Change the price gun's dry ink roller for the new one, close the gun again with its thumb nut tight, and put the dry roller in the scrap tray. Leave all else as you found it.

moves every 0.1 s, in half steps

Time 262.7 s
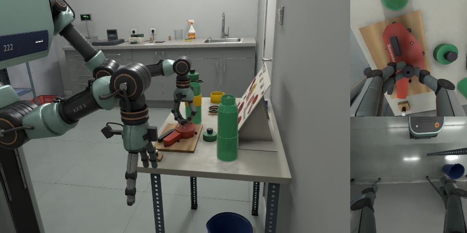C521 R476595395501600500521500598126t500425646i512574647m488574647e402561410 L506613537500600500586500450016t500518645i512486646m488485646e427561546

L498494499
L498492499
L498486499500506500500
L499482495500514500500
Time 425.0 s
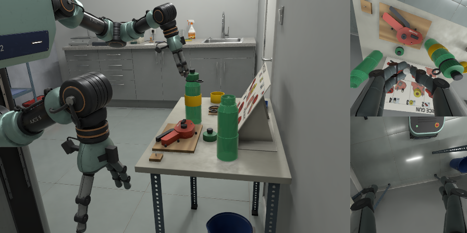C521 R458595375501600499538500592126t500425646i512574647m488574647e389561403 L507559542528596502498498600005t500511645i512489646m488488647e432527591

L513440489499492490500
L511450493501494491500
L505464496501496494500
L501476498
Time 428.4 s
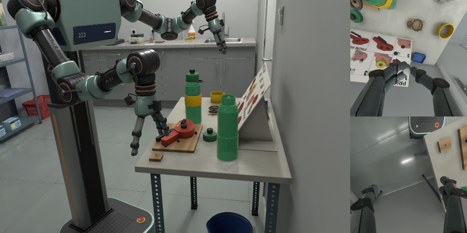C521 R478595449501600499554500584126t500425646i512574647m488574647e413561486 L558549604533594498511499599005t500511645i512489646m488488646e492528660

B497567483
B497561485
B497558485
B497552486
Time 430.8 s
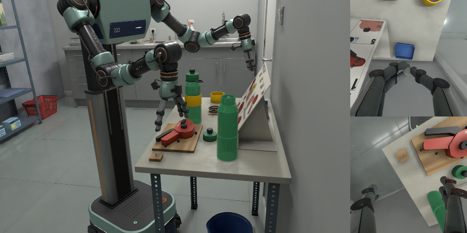C521 R493595486500600499562500579126t500425646i512574647m488574647e433561532 L598579627522597496523499597005t500511645i512490646m488488646e526548676

L523564485503502506500
L521564487503502506500
L519564488501502505500
L517566487501502505500
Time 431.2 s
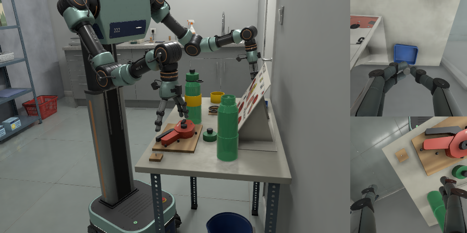C521 R493595486500600499562500579126t500425646i512574647m488574647e433561532 L603594624516599497525499597005t500511645i512490646m488488646e526552665

L513566489501502505500
L512564491501502505500
L509560493501500505500
L507556492
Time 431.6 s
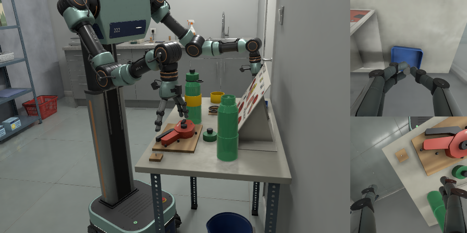C521 R493595486500600499562500579126t500425646i512574647m488574647e433561532 L606609621511599498526499597005t500511645i512490646m488488646e527552656

L506548494
L502532497
L500516500
L498506499
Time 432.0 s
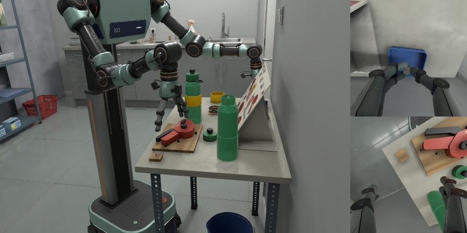C521 R493595486500600499562500579126t500425646i512574647m488574647e433561532 L607616621511599498526499597005t500511645i512490646m488488646e527551653

hold
hold
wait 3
L499496502
hold
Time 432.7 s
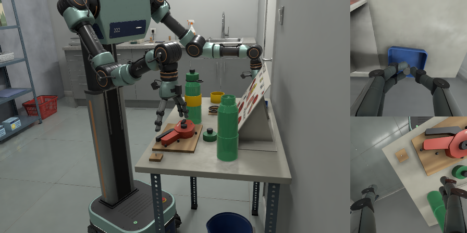C521 R493595486500600499562500579126t500425646i512574647m488574647e433561532 L607616621511599498526499597005t500511645i512490646m488488646e527551652

hold
hold
L498500499
L498504499
L499506497
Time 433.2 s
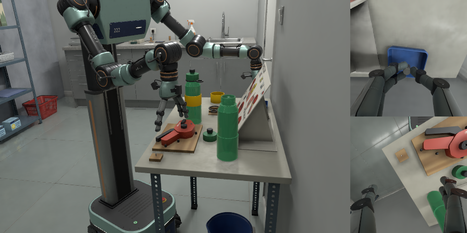C521 R493595486500600499562500579126t500425646i512574647m488574647e433561532 L607617620511599498526499597005t500511645i512490646m488488646e528551652

L499506497
L499506497
L499506497m500505499
L498508499
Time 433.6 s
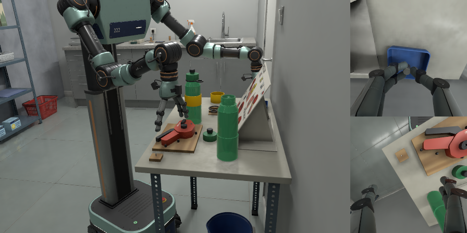C521 R493595486500600499562500579126t500425646i512574647m488574647e433561532 L608619620511599498526499597005t500511645i512490646m488488646e528551650

L498506499
L498508499
L498508499
L499508497
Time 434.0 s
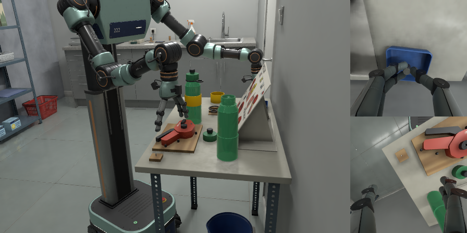C521 R493595486500600499562500579126t500425646i512574647m488574647e433561532 L608621620511599498526499597005t500511645i512490646m488488646e528550649

L498506496
L498506496
L498506499
L498504499
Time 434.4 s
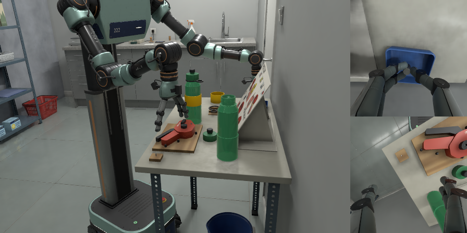C521 R493595486500600499562500579126t500425646i512574647m488574647e433561532 L608623619511599498526499597005t500511645i512490646m488488646e529550648

L497502501
L497502501
L499502502
hold
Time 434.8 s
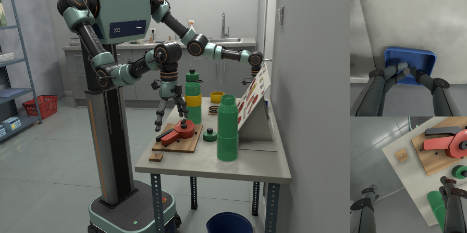C521 R493595486500600499562500579126t500425646i512574647m488574647e433561532 L609624619511599498526499597005t500511645i512490646m488488646e529549647

L497500501i500505498m500506498
L497502501
L497502501
L497502501
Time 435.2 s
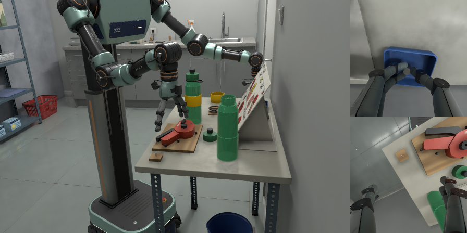C521 R493595486500600499562500579126t500425646i512574647m488574647e433561532 L609625619511599498526499597005t500511645i512490646m488488646e529549647

hold
L496502500
L496504500
L497496501
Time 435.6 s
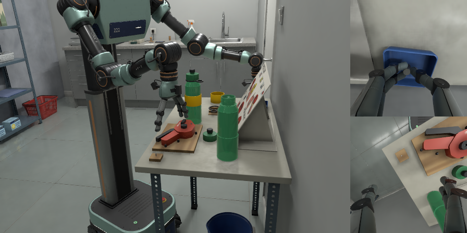C521 R493595486500600499562500579126t500425646i512574647m488574647e433561532 L609626619512599498526499597005t500511645i512490646m488488646e530549646

hold
hold
hold
hold
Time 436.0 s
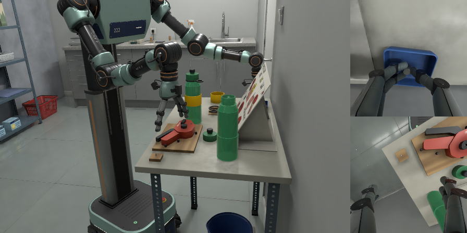C521 R493595486500600499562500579126t500425646i512574647m488574647e433561532 L609626619511599498526499597005t500511645i512490646m488488646e530549646

hold
Lt500495498i500504499m500505498
Lt500498499i500501499m500502499
Lt500501500i500499500m500499500
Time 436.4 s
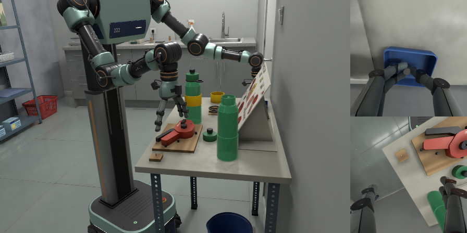C521 R493595486500600499562500579126t500425646i512574647m488574647e433561532 L609626619511599498526499597006t500511645i512489646m488487646e530549647

Lt500502500i500498500m500498500
Lt500503500i500497500m500497500
Lt500504500i500496500m500496500
Lt500508500i500491500m500492500
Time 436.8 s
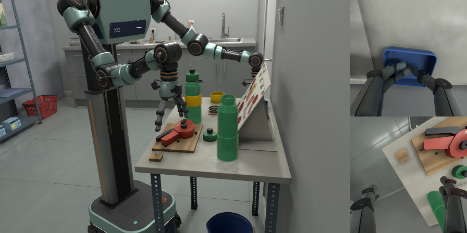C521 R493595486500600499562500579126t500425646i512574647m488574647e433561532 L609626619511599498526499597013t500515645i512486646m488484647e530549647

Li500493501m500495500
hold
hold
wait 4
L496496500
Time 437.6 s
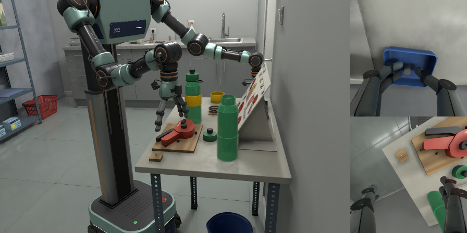C521 R493595486500600499562500579126t500425646i512574647m488574647e433561532 L609626619511599498526499597024t500521645i512480647m488479647e530549647

L495488501
L495480501
L495468501
L492458502
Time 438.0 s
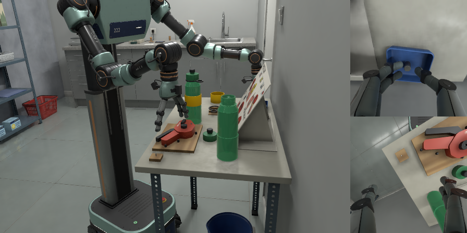C521 R493595486500600499562500579126t500425646i512574647m488574647e433561532 L608621619512599498526499597024t500521645i512480647m488479647e529550648

L491454504
L490456506
L489456510
L486458512
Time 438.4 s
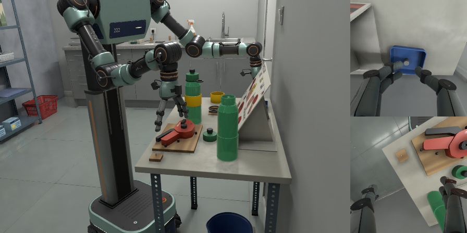C521 R493595486500600499562500579126t500425646i512574647m488574647e433561532 L606611621512599498526499597024t500521645i512480647m488479647e527552654

L482460515
L480464518
L484472516
L488480512
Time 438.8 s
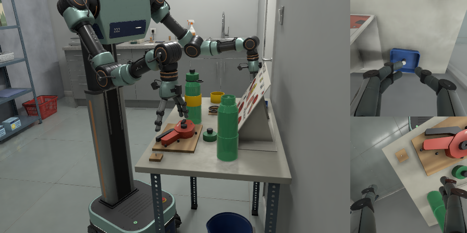C521 R493595486500600499562500579126t500425646i512574647m488574647e433561532 L603605624512599498526499597024t500521645i512480647m488479647e525553660

L492488505
hold
hold
L491492504t500504500i500495500m500496500
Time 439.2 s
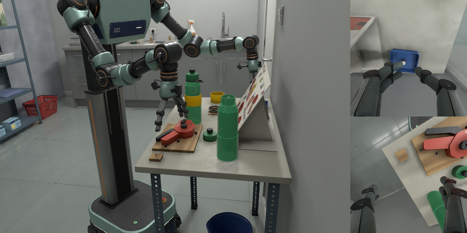C521 R493595486500600499562500579126t500425646i512574647m488574647e433561532 L603604624511599498526499597025t500521645i512480647m488479647e525553661

L482484510t500513500i500487500m500488500
L471474518498502499500t500520500i500480500m500480500
L462466522499502497500t500525500i500475500m500475500
L456460523499500497500t500523500i500477500m500476500
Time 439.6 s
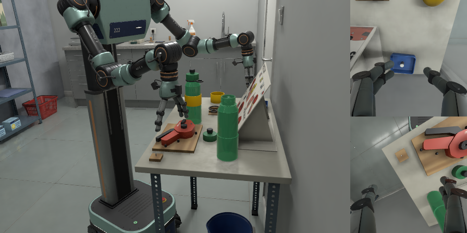C521 R493595486500600499562500579126t500425646i512574647m488574647e433561532 L596598628513599498526499596070t500544646i512458647m488457647e522553670

L455458522
L454460524498500499500i500492499
L454460524499500497500
L454460524
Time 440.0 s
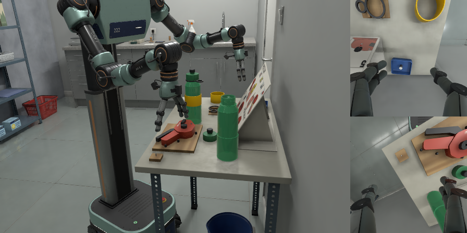C521 R493595486500600499562500579126t500425646i512574647m488574647e433561532 L586589634515599497526499596092t500555646i512446647m488446647e519549685

L456460523498500499500
L456460523498500499500
L456462523498500499500
L467470517
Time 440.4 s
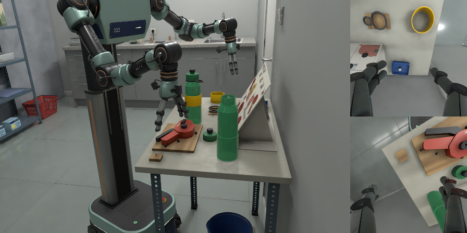C521 R493595486500600499562500579126t500425646i512574647m488574647e434561532 L578582639517599496526499596092t500555646i512446646m488446647e519536702

L477480512
L488488505
hold
hold
